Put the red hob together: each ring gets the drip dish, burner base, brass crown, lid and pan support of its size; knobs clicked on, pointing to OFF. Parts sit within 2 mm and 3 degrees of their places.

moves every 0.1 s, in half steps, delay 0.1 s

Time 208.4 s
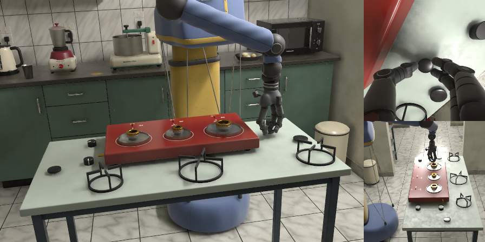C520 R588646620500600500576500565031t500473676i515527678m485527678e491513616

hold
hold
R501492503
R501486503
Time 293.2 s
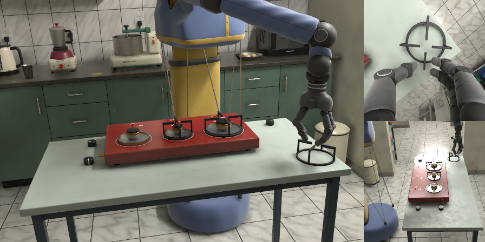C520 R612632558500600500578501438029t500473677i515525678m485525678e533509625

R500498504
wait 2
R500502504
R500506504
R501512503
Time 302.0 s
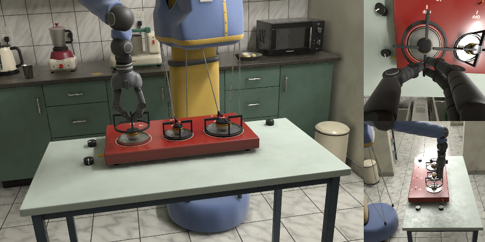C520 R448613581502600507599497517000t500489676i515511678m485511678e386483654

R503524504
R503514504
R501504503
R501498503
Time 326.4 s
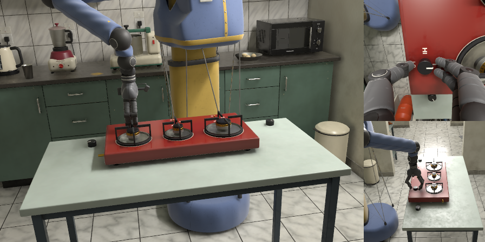C520 R441635632500600500507500400051t500463677i515537678m485536678e361500685

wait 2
R503492504
R503486504
R501478503
R502472501
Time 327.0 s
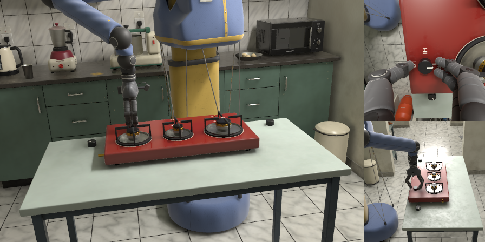C520 R441634632500600500507500400050t500463677i515536678m485536678e361499685

R503466502
R503464502
R503476504
R501490503
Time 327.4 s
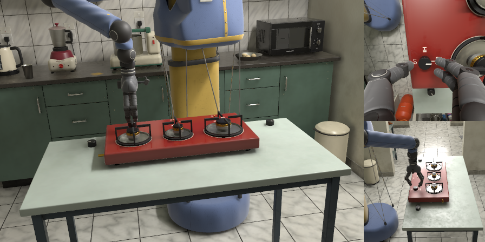C520 R442628631500600500507500400050t500463677i515536678m485536678e360499687

hold
hold
hold
R501496503
R491490500t500497500i500503500m500503500
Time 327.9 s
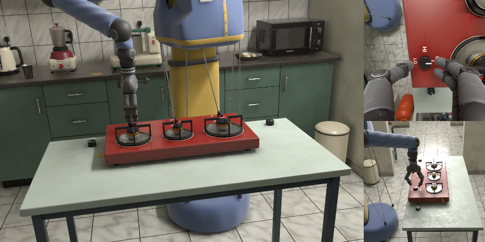C520 R441627631500600500507500400050t500463677i515536678m485536678e360499687

R478486494
R463490488500498500500i500502500
R448496482500494500500
R433498476500490500500
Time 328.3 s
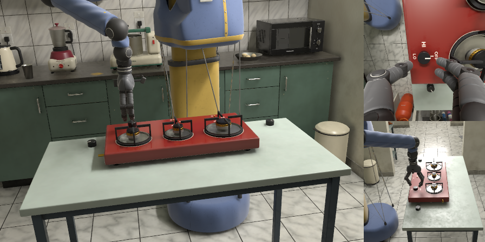C520 R437625630500600500508500400055t500460677i515538678m485538678e358498690

R421496474500484500500
R415496471497482501500
R414496473497482501500
R416498474499482502500
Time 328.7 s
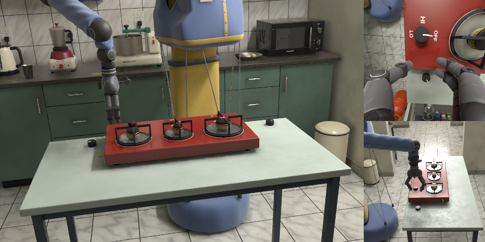C520 R423625625500600500517500401056t500460677i515538678m485539678e354498699

R417502472499482502500
R422518475500482500500e497506514
R433538481500482500500
R457554487
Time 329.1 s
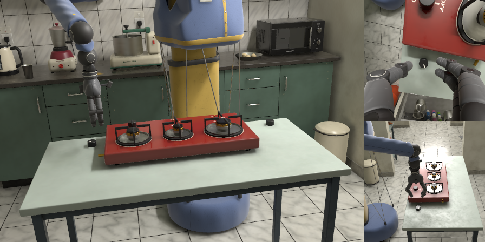C520 R405626619500600500530500405056t500460677i515538678m485539678e352498704

R481560496499496502500
R497552501
R501540503
R503524504497500501500
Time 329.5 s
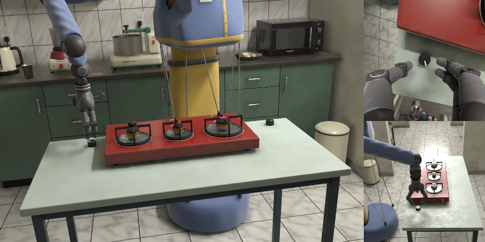C520 R397640617500600501536501407056t500460677i515538678m485539678e354499700

R502512505
R503504504
hold
hold
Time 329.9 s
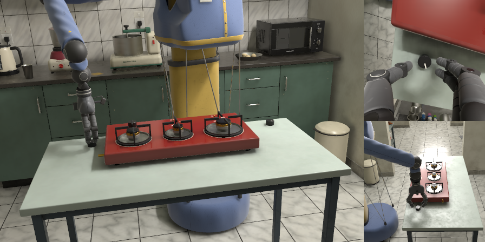C520 R397644617500600500536500407056t500460677i515538678m485539678e354499698

R501496503
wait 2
R503500504
R503506506
R505510507
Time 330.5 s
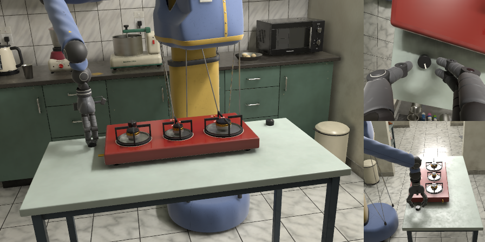C520 R397644617500600500536500407056t500460677i515538678m485539678e354499698

R503512506
R503512504
R502512501
R502510501
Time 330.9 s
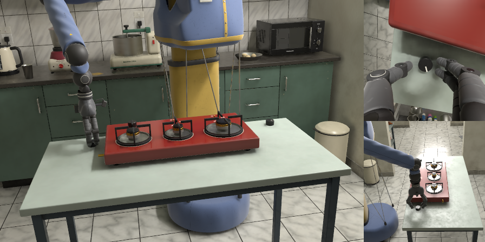C520 R397647618500600500536500407056t500460677i515538678m485539678e355500697

R502508501
hold
R501498503
hold
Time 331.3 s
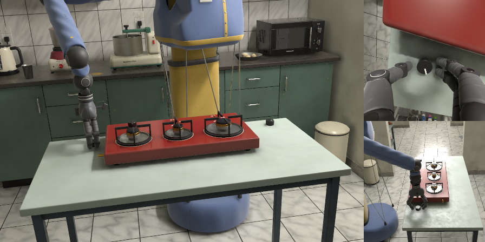C520 R398650617500600500536500407056t500460677i515538678m485539678e356500696

hold
Rt500509500i500491500m500491500
Rt500513500i500488500m500488500
Rt500513500i500488500m500487500
Rt500513500i500488500m500487500
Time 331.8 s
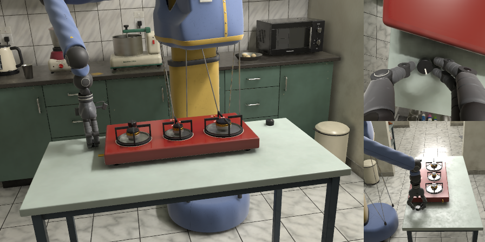C520 R397650617500600500536500407037t500470677i515530678m485530678e356500696

Rt500504499i500497499m500497499
Rt500512495i500492497m500491496
Rt500522490i500485494m500483493
Rt500526488i500481493m500479492
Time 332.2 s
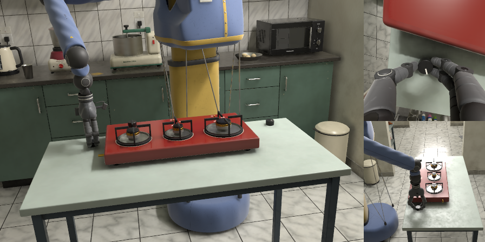C520 R397650617500600500536500407027t500475676i515525678m485525678e356500696

Rt500519492i500485495m500484495
Rt500515494i500487495m500486495
hold
hold
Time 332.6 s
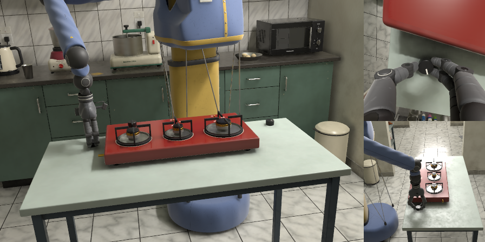C520 R397650617500600500536500407026t500476675i515525677m485525678e356500696

hold
hold
R503490504
R503484504
R501474503
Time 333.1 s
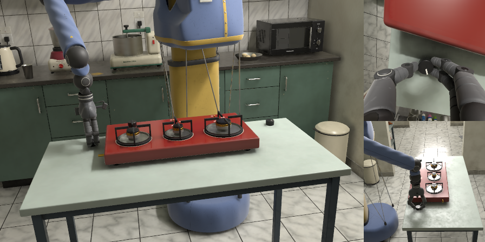C520 R398649617500600500536500407026t500476676i515524677m485525677e356500696

R502466501
R503454502
R503446504
R503436504t500517494i500486496m500485496
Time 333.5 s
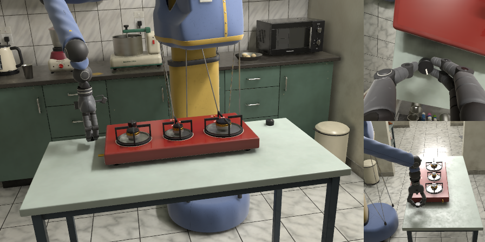C520 R398642617500600500536500407026t500476676i515524677m485525677e354499699

R504432505t500520492i500484495m500483494
R516428504t500522491i500482494m500481494
R528432504500496500500t500524490i500481493m500480493
R549450511500484500500
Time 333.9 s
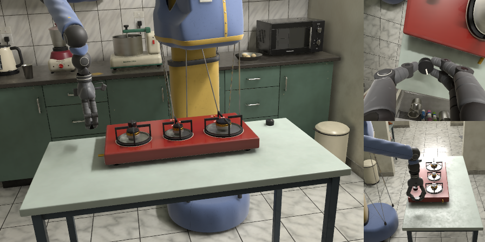C520 R400627618500600499537499407026t500476675i515524677m485525678e352498705

R565470518502472501500
R574486523502466501500
R576494524500466500500t500521491i500483494m500482493
R576494524501466498500t500515495i500487496m500486496
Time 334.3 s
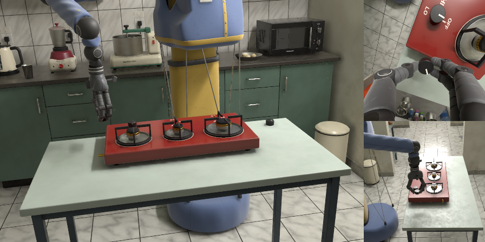C520 R413622621500600500555500416025t500476675i515524677m485525678e353497703

R574494523501466498500
R578496525500464500500
R579498523500464500500t500516494
R580498522501466498500
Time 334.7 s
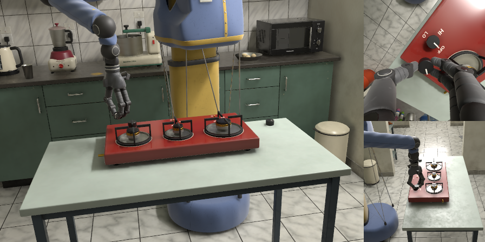C520 R429622625500600499574500433026t500476676i515524677m485525678e355498696

R578498521501466498500e525500455
R580496522500466500500
R580496522500466500500
R579496523501464498500
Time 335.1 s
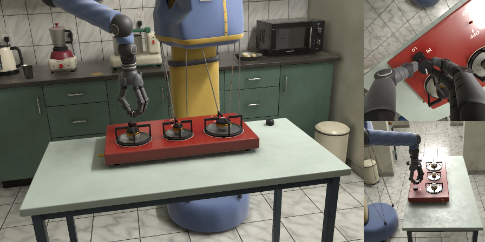C520 R446622629500600500589500454026t500476676i515524677m485525678e361498686

R577494522501464498500
R579496523500466500500
R578498525500468500500e544484438
R579496523500476500500e550478436
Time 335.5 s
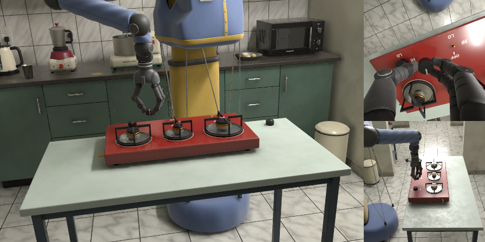C520 R462622633500600500597500478026t500476676i515524677m485525678e368501675

R585492525500482500500t500517494i500486496m500485495
R585494525
R571504521t500516494i500487496m500486495
R552516518501500498500
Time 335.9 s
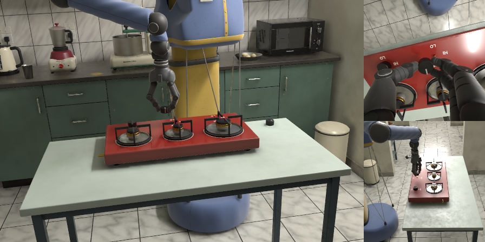C520 R478622637500600500599500487026t500476676i515524677m485524678e379499661

R534526512
R518528508t500517494
R506524506e505506496
R503516504
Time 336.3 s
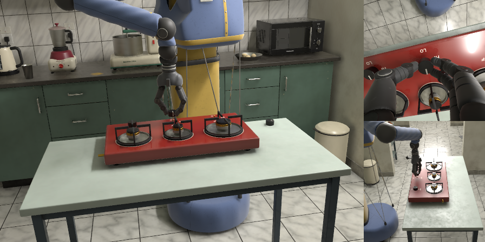C520 R484628638500600500599500487026t500476676i515524677m485524678e386501654

R503508504t500516494
R501502503
hold
hold
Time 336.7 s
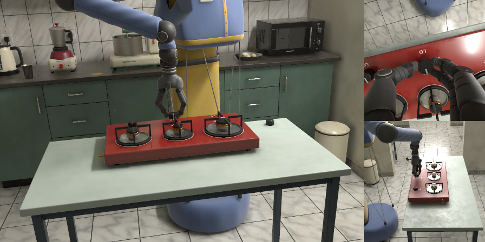C520 R484630638501600500599499487026t500476676i515524677m485524678e387502653

hold
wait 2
R501498503498500499500
R501500503497500498500
R501502503
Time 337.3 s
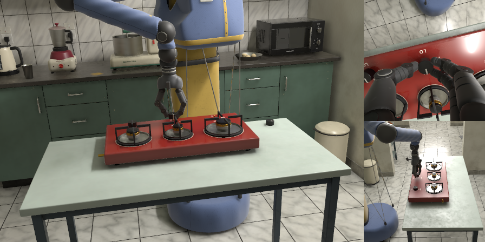C520 R484630638501600500599499487026t500476676i515524677m485524678e386502654

R501502503498500499500
R502502501
R501502503
R501504503
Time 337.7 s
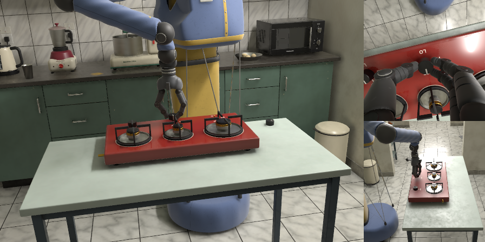C520 R484631638502600499599498487026t500476676i515524677m485524678e385502654

R501504503
R501504503
R501504503
R501504503
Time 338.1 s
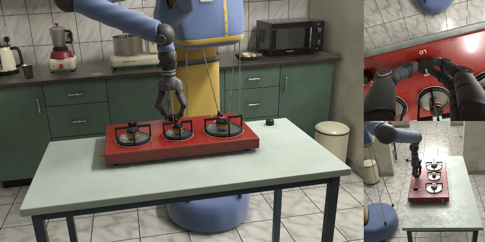C520 R484633638502600499599498487026t500476676i515524677m485524678e386503654

R501502503
R503502504
R503504504
R501504503
